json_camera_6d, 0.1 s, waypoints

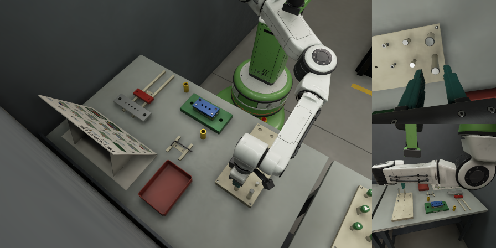R 186 189 887, 6 53 85, -61 69 -39, 34. Base. Camera 993, -6 -53 -85
{"arm": {"position": [0.186, 0.189, 0.887], "rotation": [0.793, 0.491, -0.361, -0.606, 0.694, -0.390], "gripper": 0.034}, "base": [0.000, 0.000, 0.000]}

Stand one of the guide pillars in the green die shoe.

{"arm": {"position": [0.185, 0.199, 0.900], "rotation": [0.786, 0.498, -0.367, -0.615, 0.690, -0.381], "gripper": 0.034}, "base": [0.000, 0.000, 0.000]}
